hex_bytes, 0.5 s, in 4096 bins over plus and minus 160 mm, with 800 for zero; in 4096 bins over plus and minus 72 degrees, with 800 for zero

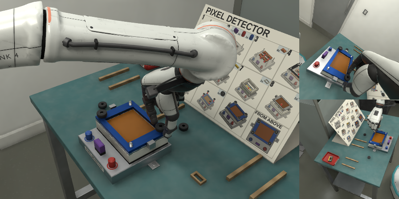R 18 516 601, 1 100 1, -51 0 86, 21, tips 21 37 176, 22 96 178, 9 62 105, -14 57 94, -30 56 85. Base. Camera 611, -1 59 81, 100 2 0

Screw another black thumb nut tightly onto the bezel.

800800800800800800E9080084580080178F801800800800800800800800800800800800800
